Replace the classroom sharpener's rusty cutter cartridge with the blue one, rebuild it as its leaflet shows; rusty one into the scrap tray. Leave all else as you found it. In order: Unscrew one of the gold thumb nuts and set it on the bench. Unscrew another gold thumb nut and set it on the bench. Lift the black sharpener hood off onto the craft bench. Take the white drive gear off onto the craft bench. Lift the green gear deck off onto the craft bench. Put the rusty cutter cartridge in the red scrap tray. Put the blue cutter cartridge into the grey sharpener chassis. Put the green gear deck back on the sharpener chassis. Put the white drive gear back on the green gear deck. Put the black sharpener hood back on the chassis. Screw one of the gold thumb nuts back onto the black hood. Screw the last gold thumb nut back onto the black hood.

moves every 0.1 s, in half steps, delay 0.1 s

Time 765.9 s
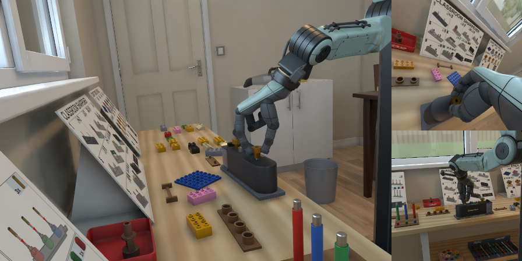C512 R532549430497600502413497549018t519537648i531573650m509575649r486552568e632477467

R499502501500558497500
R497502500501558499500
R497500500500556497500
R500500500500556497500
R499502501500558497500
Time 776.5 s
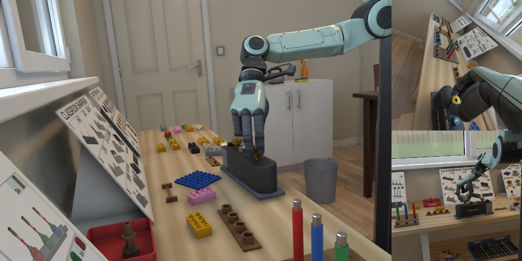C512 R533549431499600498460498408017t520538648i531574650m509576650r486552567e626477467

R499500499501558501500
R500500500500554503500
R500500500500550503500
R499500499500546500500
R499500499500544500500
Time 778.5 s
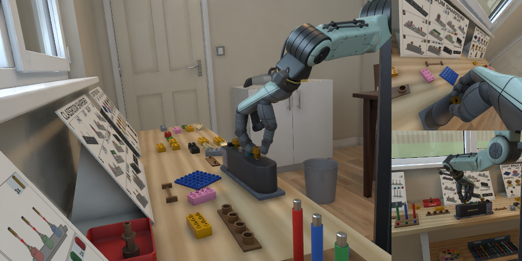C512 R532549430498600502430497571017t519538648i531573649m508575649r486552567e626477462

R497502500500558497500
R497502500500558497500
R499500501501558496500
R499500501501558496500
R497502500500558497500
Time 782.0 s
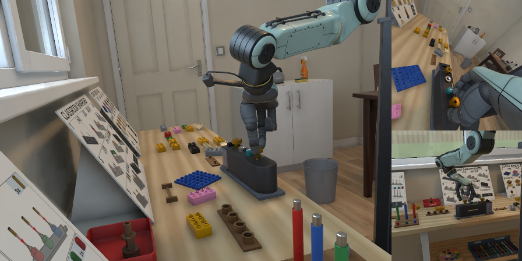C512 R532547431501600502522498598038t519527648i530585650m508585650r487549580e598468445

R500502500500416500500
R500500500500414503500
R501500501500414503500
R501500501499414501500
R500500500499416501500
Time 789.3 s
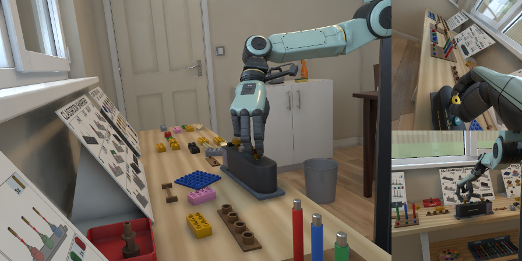C512 R533549431499600498454498411017t519538648i531574650m507575649r486552567e627477467

R500500500500556503500
R499500499501552501500
R499500499500548500500
R499500499499546501500
R499500499499544501500
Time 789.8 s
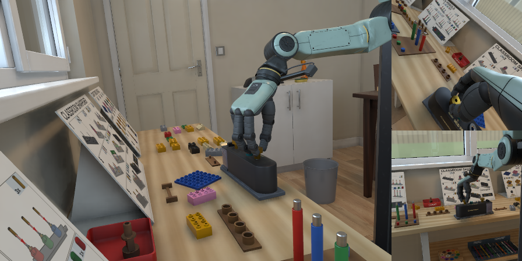C512 R533549430498600499417498445017t519538648i531574650m507574649r486552567e639477469

R499500499500544500500
R499500499501542501500
R499500499501542501500
R499500499500544500500
R497500500500546500500
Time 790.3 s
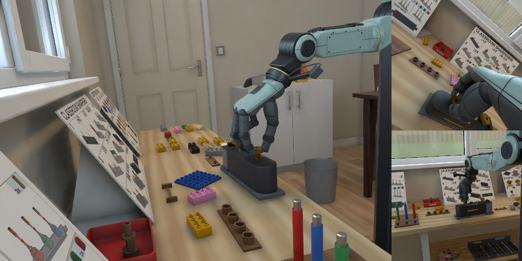C512 R533549430497600500402497483017t519538648i531574650m507574649r486552567e642477471

R497500500501548499500
R499502499501550499500
R497502500500554500500
R497500500500558500500
R497502500501558499500
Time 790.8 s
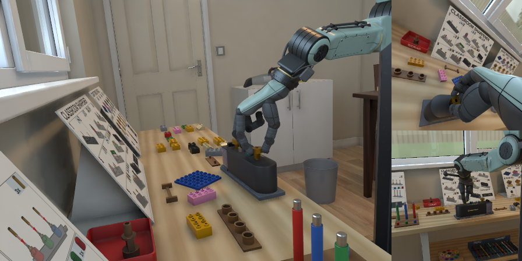C512 R533549430497600501404497529017t519538648i531573650m507574649r486552567e636477469

R497502500500558497500
R497500500500558497500
R497502500501558496500
R497502500501558496500t504523492m501492497
R497500500501558499500
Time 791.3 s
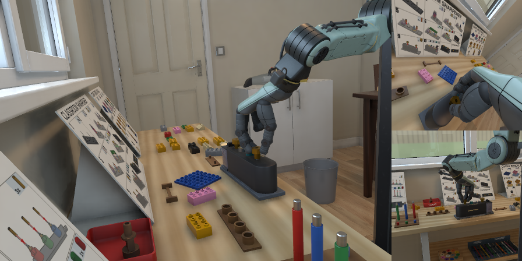C512 R532549430498600502434497575017t518538648i531573649m507574649r486552567e624477461

R497500500501558499500
R497500500500558497500
R497502500500558497500
R499502501500558497500
R499500501499558496500t507523492
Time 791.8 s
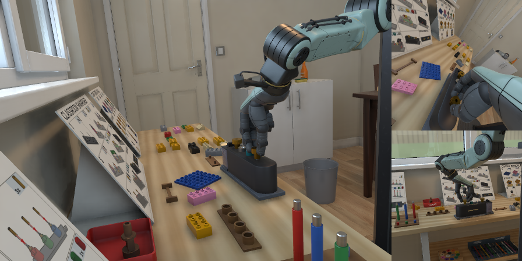C512 R532549431499600503483497598017t517538648i531573649m508575649r486552567e610473450

R499502501499558496500
R499502501500556497500
R499500501500546497500
R499500501500534497500
R499500501499520499500
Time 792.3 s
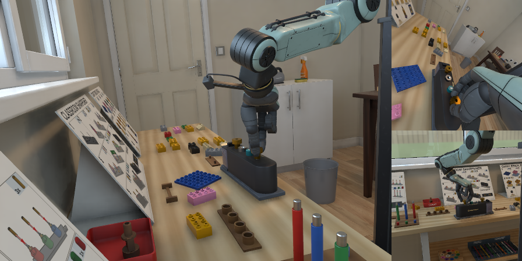C512 R532549431500600503533497594017t518538648i531573650m508575649r486552567e596467444

hold
hold
Rt506518494i498490497m499492497
Rt502507498i499496499m500497499
Rt499500500i500501500m501500500
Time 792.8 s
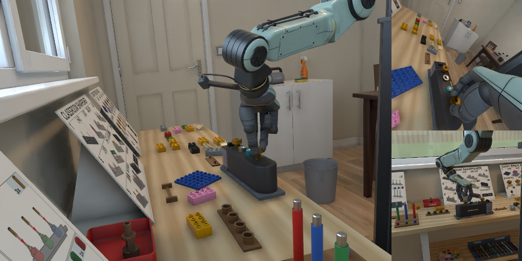C512 R532549431501600502541497591017t518538648i531573650m508575650r486552567e594466443

Rt500499500m501501500
Ri500501500m500501500
Rt501500500m500501500
Rt501498500i500502500m500502500
Rt501493500i500508500m500506500r500499503
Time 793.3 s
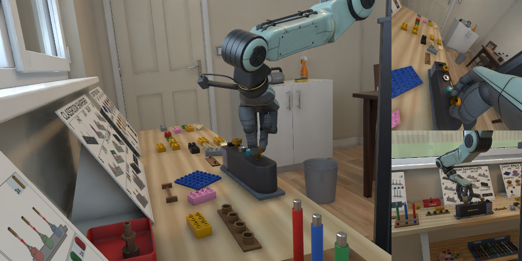C512 R532549431501600502541498591022t517536648i531575650m508578650r486552567e594466443

Rt501492500i500509500m500508499r500498506
Rm500505500r500499506
Rt501498500r500499507
Rm500499500r500499506
Rm500499500r500498505
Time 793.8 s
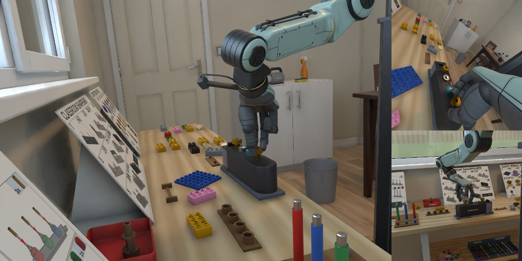C512 R532549431501600502541498591038t519528648i531585650m508586650r487550576e594466443

hold
hold
R501496501
R504492501499498499500
R503494500500482500500
R500500500500462500500
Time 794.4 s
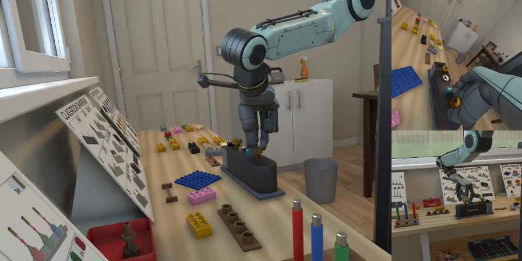C512 R532548431502600502541498591038t519528648i531585650m508585650r487548579e594466444

R500500500500440500500
R501500501500422500500
R503500500501416501500
R501500499501414501500
R500502500499414501500
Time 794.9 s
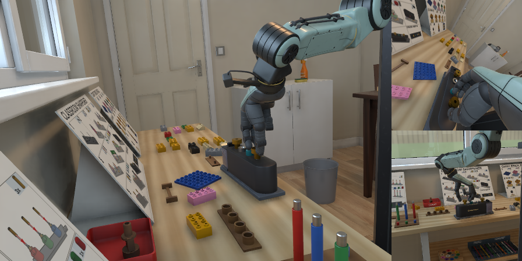C512 R532548431501600503483498598038t519528648i531585650m508585650r487548579e610473450

R500502500499414501500
R500500500499416501500
R501500501500420503500
R501500501499428504500
R500500500497436503500
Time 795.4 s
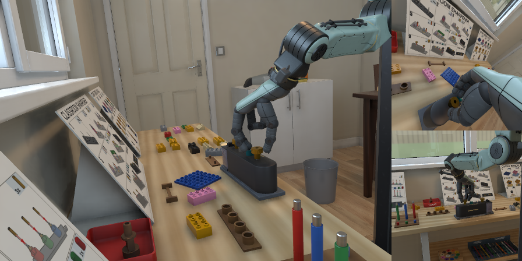C512 R532548431500600503417498556038t519528648i531585650m508585650r487548579e629477465

R500500500499442501500
R500500500499446501500
R500500500497450500500
R500500500497454500500
R500500500499456501500
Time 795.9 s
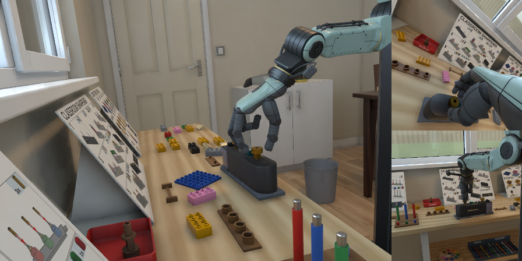C512 R532548431498600502400498504038t519528648i531585650m508585650r487548579e639477470

R500500500499456501500
R500500500499456501500
R500500500500458500500
R500500500500458500500
R497500500500456500500
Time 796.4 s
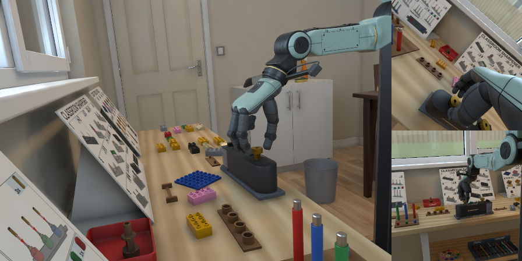C512 R533548430498600500407498463038t519528648i531585650m508585650r487548579e641477470

R499500501500454500500
R500500500499454499500
R500500500499450499500
R499500501500444500500
R499500501500440500500
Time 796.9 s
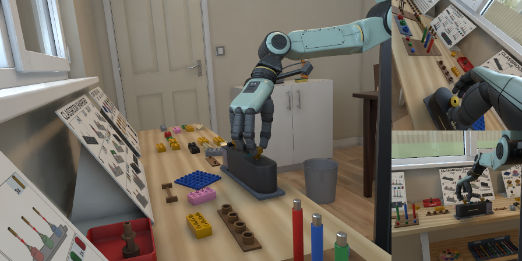C512 R533548430498600499432498426038t519528648i531585650m508585650r487548579e635477468

R500500500501434499500
R500500500501426499500
R500500500500422497500
R499500501500418497500
R499500501501414499500
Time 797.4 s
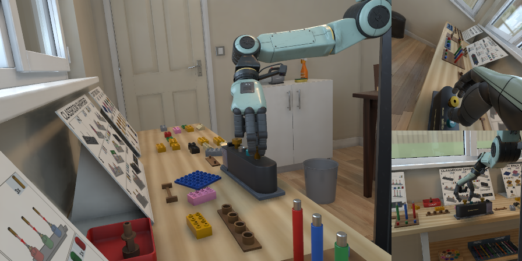C512 R533548430498600497492497400038t519528648i531585650m508585650r487548579e616476467

R500500500501414499500
R500500500503414497500
R500500500503414497500
R500500500503424497500
R500500500503440497500
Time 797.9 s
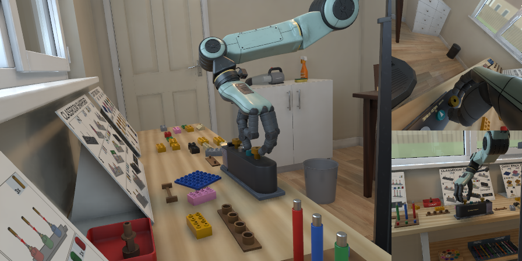C512 R533548431500600497567498426038t519528648i531585650m508585650r487548579e592468462

R501500501501462499500
R500504503501484499500
R500506503
hold
hold
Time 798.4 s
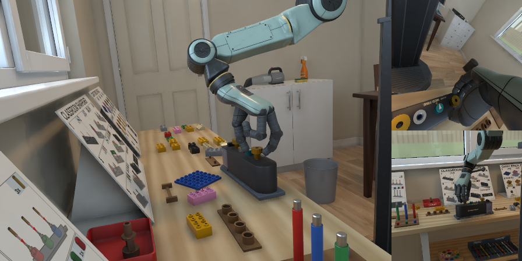C512 R533549431502600498586497450038t519528648i531585650m508585650r487548579e583464458

Ri500498500m500498500
Rt500504501i500495500m500495500
R501500501m500495500
Rt500504500i500495500m500495500
Rt500505500i500495500m500495500
Rt500505500i500495500m500495500
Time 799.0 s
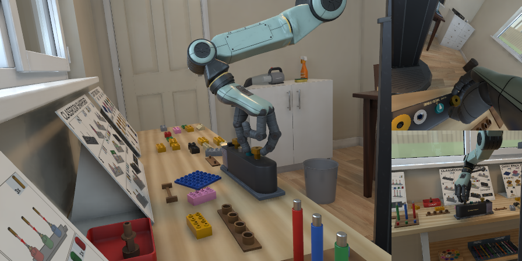C512 R533549431502600498586497450028t519532649i531579650m508579650r487548579e584464458

Rt500505500i500495500m500500499
Rt500505500i500499500
Rt500505499i499497499m500496499
Rt501513496i498493498m499491498r500501497
Rt502517495i498490497m499488497r500500496
Rt502517494i499490497m499489496
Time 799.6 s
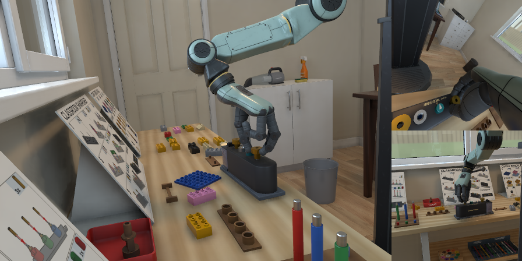C512 R533549431502600498586497450020t519538649i531575650m508577650r487549578e584464458

Rt502518494i499490497r500500497
Rr500500497
Rt501518494i498490497r500500497
R500500500500502500500t501519494m500489496r500501497
R500500500500512500500i498489497r500501497
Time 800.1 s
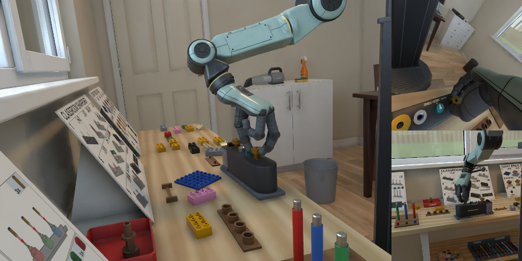C512 R533549431502600498586497449018t520538648i531575650m507576650r487548573e583464458

R500500500500524500500t501520493i498489496r500501497
R500500500501540501500t502521493r500501497
R500500500501552501500
R500500500499556501500t503522492i498489496m500488495r500502499
R500500500499558501500t504523492i498488496
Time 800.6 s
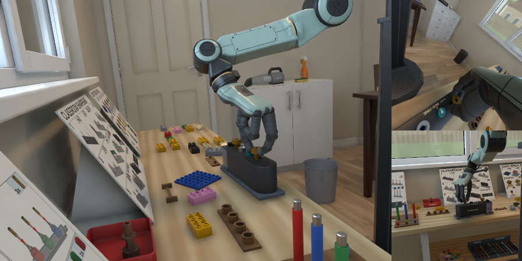C512 R533549431502600498568498427017t518538648i531574650m508576650r486550568e590467462

R500500500500558500500
R500500500500556500500
R500500500500556503500
R500500500500558503500
R500500500500556500500
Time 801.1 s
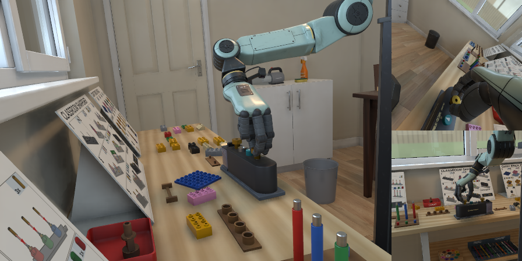C512 R533549431500600498520498402017t519538648i531574650m508576650r486552568e606473466

R500500500500556500500
R500500500500556503500
R500500500500556503500
R500500500501558501500
R499500499500558500500
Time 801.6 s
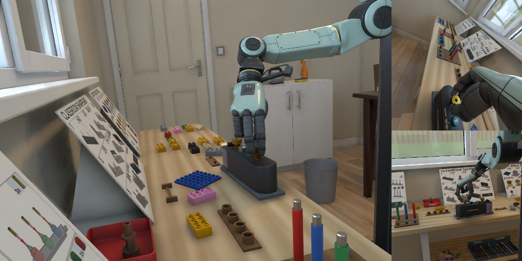C512 R533549431499600498466497406017t519538648i532574650m508576650r486552568e624477467

R499500499500556500500
R499500499501554501500
R499500499500552503500
R500500500500550503500
R500500500500546500500
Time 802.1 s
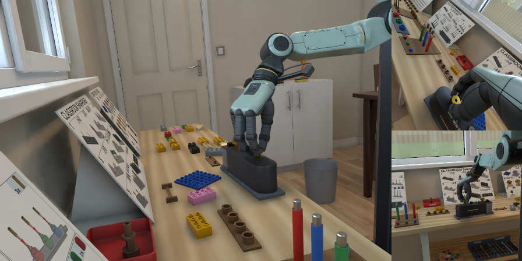C512 R533549430498600499423498436017t519538648i531573650m508575649r486552568e637477468

R499500499500544500500
R499500499500544500500
R499500499500542500500
R499500499500542500500
R499500499500544500500
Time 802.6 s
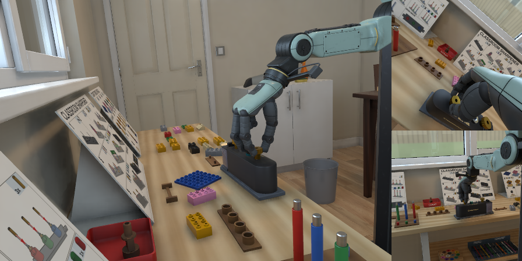C512 R533549430498600500403498474017t519538648i531573649m508575649r486552568e642477470

R497500500500546500500
R497500500500546500500
R499500499501550499500
R499500499501556499500
R497500500501558499500
